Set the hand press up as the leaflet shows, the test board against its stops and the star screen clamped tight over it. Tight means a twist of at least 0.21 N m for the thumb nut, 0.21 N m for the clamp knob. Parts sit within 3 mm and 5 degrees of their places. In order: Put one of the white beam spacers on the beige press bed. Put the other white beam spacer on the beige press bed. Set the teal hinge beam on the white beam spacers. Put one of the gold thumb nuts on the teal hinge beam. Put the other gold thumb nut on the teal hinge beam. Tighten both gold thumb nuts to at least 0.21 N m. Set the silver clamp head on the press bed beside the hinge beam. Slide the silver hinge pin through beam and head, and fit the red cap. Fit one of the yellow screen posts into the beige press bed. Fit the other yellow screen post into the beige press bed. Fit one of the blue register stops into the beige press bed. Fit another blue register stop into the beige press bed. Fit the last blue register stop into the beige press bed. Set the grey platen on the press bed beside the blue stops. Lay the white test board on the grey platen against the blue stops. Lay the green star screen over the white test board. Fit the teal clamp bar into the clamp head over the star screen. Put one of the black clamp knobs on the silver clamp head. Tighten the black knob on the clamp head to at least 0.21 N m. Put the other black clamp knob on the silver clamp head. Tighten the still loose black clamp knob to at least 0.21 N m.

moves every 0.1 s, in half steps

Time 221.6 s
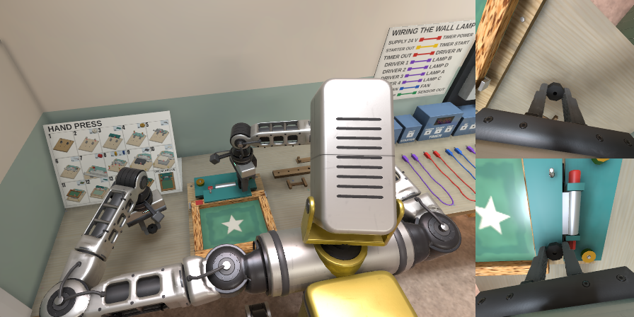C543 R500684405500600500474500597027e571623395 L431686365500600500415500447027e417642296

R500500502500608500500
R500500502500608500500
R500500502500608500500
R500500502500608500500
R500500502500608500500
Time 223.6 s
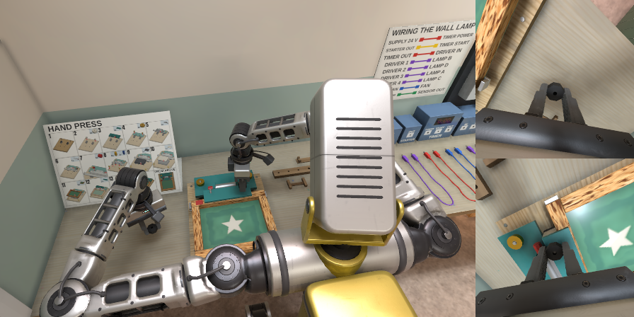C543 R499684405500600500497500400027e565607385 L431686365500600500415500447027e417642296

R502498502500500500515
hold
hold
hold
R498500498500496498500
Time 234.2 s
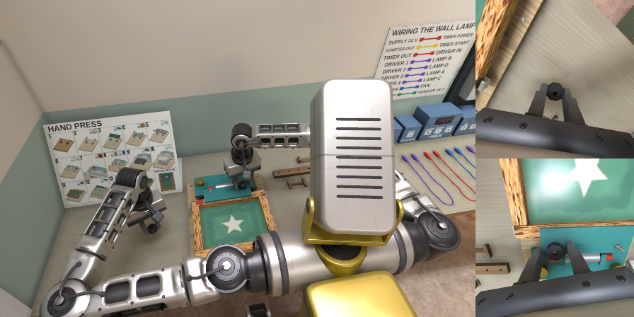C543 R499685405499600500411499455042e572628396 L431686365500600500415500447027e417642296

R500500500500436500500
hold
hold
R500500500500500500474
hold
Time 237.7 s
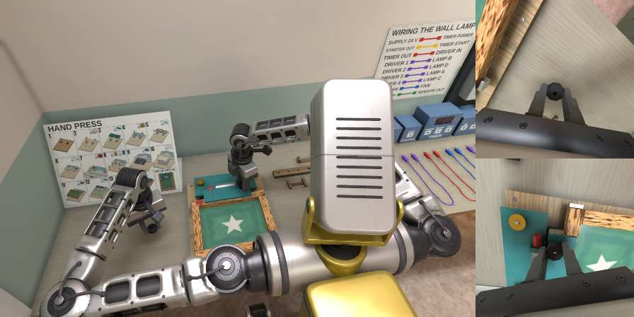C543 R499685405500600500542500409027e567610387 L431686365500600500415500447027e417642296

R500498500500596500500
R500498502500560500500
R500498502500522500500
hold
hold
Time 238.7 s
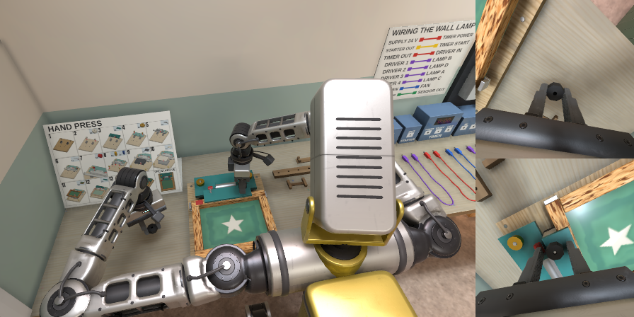C543 R499684405500600500496500400042e566607385 L431686365500600500415500447027e417642296

R500502500500484500500
R500502500500466500500
R500502500500438500500
R500500500500412500500
R500500500500402500500
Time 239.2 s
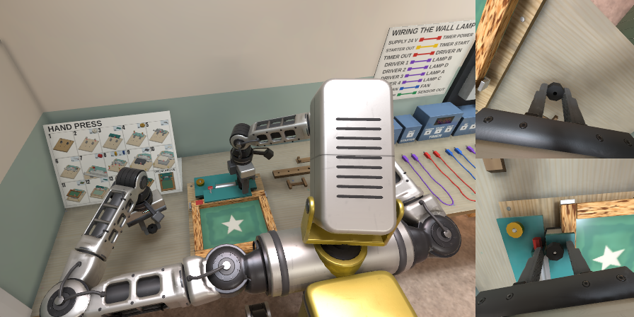C543 R499685405500600499540500408042e567610387 L431686365500600500415500447027e417642296

R500500500500400500500
R500502500500400500500
R500500500502400500500
R500500502502400500500
R500500500500400500500
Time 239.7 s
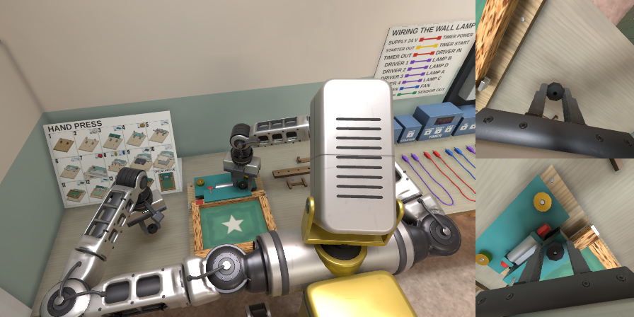C543 R500685405500600500598500479042e569615391 L431686365500600500415500447027e417642296

R500500500500400500500
R500500500500400500500
R500500500500400500500
R500502500500400500500
R500502500500400500500
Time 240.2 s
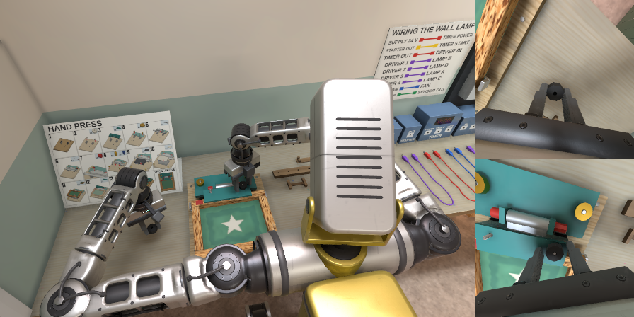C543 R500685405500600500575500567042e570619393 L431686365500600500415500447027e417642296

R500500500500400500500
R500500500500400500500
R500500500500398500500
R500500500500398500500e502506502
R500498500500400500500
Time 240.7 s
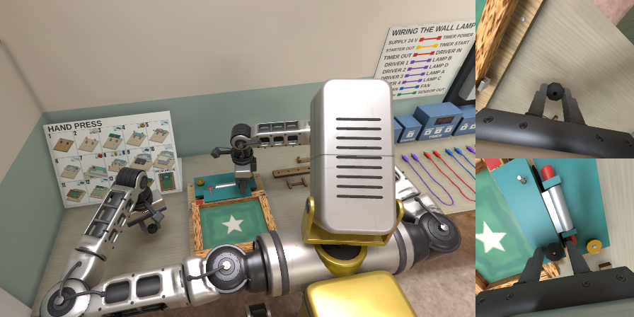C543 R500685405500600500489500599042e571623395 L431686365500600500415500447027e417642296

R500498500500400500500
R500500500500406500500
R500500500500442500500
R500500500500480500500
hold
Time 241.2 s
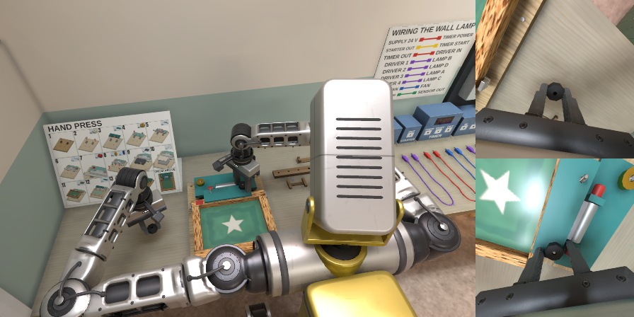C543 R500685405500600500432500573042e571625395 L431686365500600500415500447027e417642296

R500500500500500500479
hold
hold
hold
R500500500500508500493
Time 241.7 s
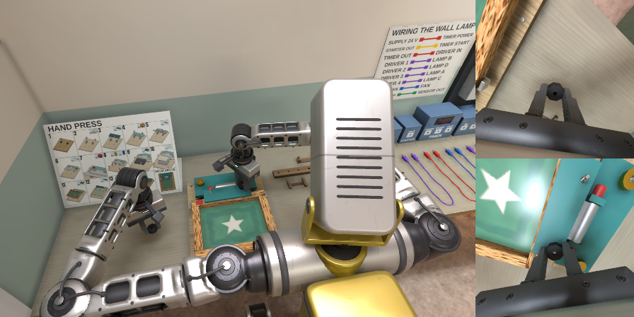C543 R500685405500600500432500574027e571625395 L431686365500600500415500447027e417642296

R500500500500542500500
R500500500500578500500
R500500500500596500500
R500500500500598500500
R498500502500598500500
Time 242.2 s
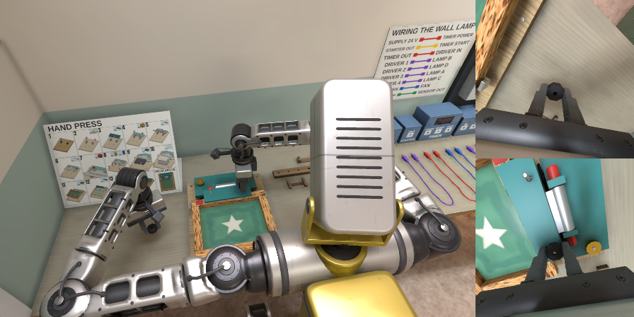C543 R500685405500600500502500600027e571623395 L431686365500600500415500447027e417642296

R498500502500598500500
R498500502500600500500e496480492
R500500502500600500500
R500500502500598500500
R500500502500598500500
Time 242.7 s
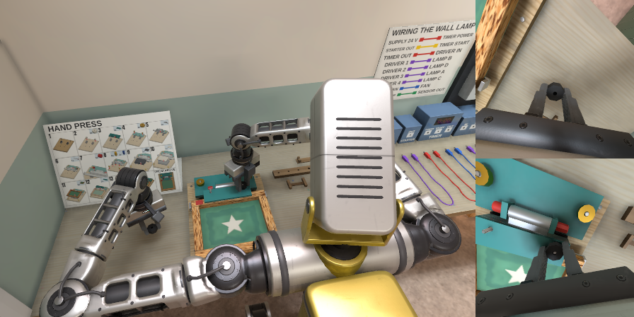C543 R500685405500600500581500559027e570619393 L431686365500600500415500447027e417642296

R500500502500598500500
R500498502500598500500
R500498502500600500500
R500500502500600500500
R500498502500598500500
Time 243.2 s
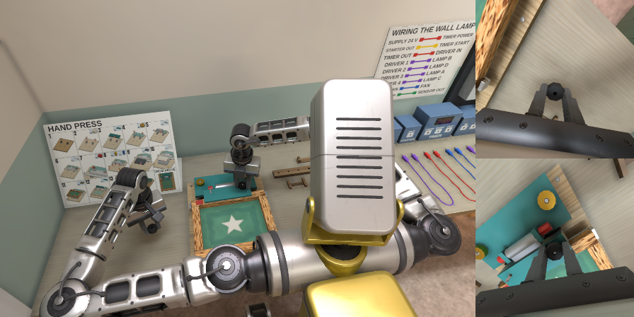C543 R500685404500600500595500470027e569615391 L431686365500600500415500447027e417642296

R500498502500598500500
R500498502500600500500
R500498500500594500500
R500498500500560500500
hold
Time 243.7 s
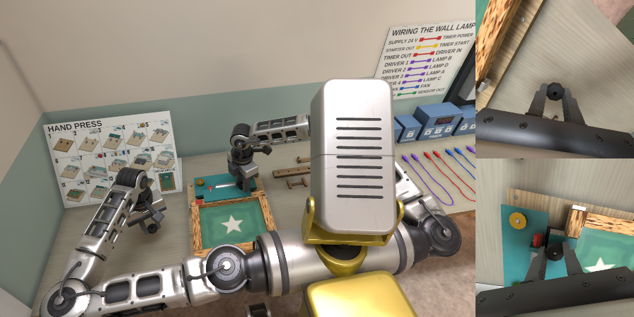C543 R500685405500600500553500415029e568611389 L431686365500600500415500447027e417642296

R500500502500506500500
hold
R500500502500502500516
hold
hold
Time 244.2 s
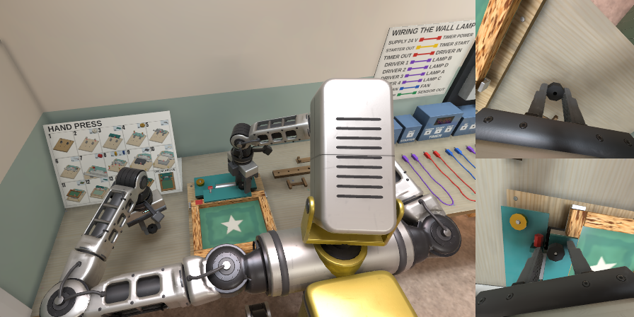C543 R500685405500600500552500415044e568611389 L431686365500600500415500447027e417642296

hold
R498494498 L504498502500498500500
R498472498 L521494517500492500500
R502448498 L542486536500484500500
R524442495 L561480553500474500500
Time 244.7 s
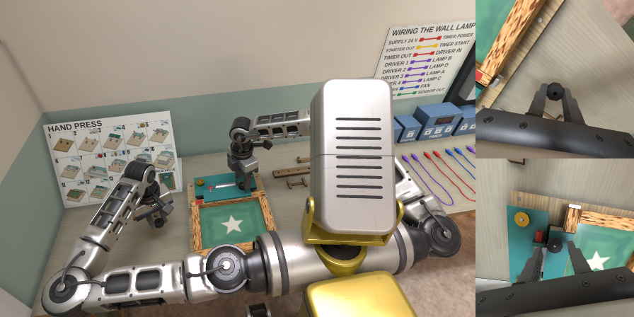C543 R500677404500600500552500415044e568609388 L437684371500600500421500439027e416641301

R547448489 L571478562500468500500
R567454482e566446494 L575478562500466500500
R577456478 L575478562502464500500
R581460476 L573476562502464500500e517466591
R583466479 L573476564500464500500e523462589
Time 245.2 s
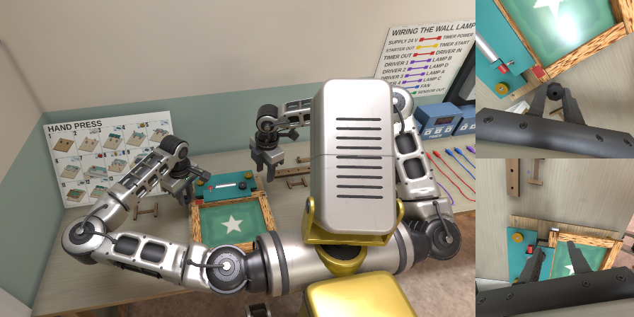C543 R519665399499600500552500414044e587595386 L457678388499600500444500417027e418633326

R581468478 L575480564500464500500
R573468478 L573488560500468500500
R557474483 L558500545502476498500
R539482488500500498500 L536508530502486498500
R518492493 L515508515
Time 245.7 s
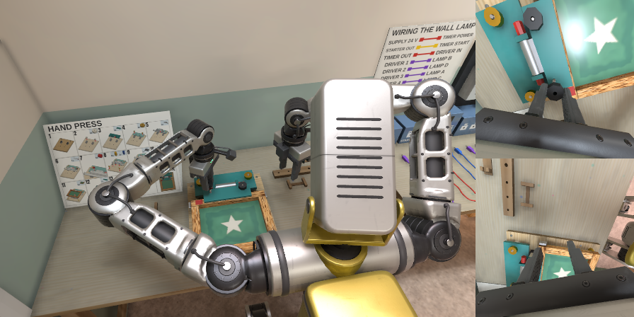C543 R535658395500600500552500415044e604590382 L472677401500600500464500407027e425628345

R506498496 L504504504500498500500
hold
hold
L500508498
L502516498
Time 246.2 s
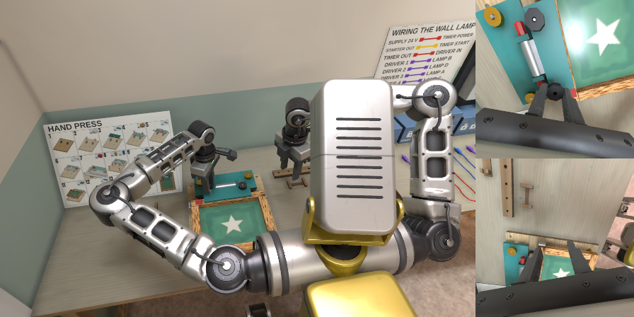C543 R535658395500600500552500414044e605589382 L472678401500600500465500406027e426628346

L502518498
L502514498
L500512500
L498512500
hold
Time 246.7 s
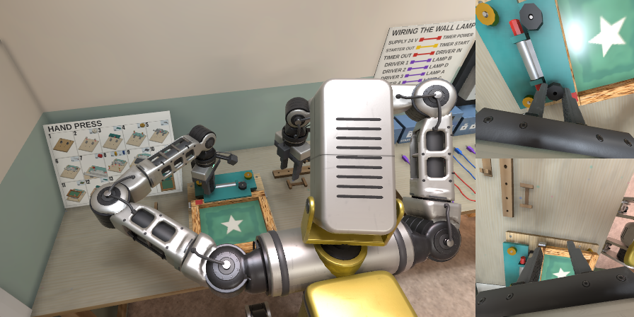C543 R535658395500600500552500414044e605589382 L472682400500600500465500406027e425630346

L500502500
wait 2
L502504500
L502508500
L500508500
L500506500500508500500
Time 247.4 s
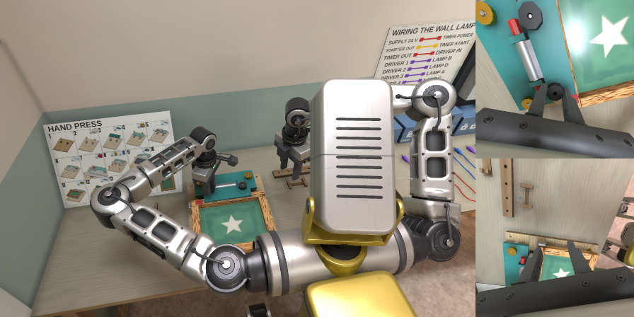C543 R535658395500600500552500414044e605589382 L472683401500600500465500406027e425630346

L500504500500546500500
L502502500500586500500e500500500
L502502500500604500500
L500502500500608500500
L500502500500610500500
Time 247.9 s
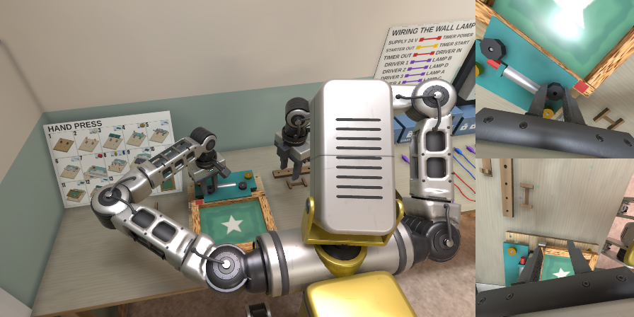C543 R535658395500600500552500414044e605589382 L472683401500600500411500455027e425631346

L500502500500610500500e500500500
L500502500500608500500
L498502498500608500500
L498502498500608500500
L498502500500608500500e498502498
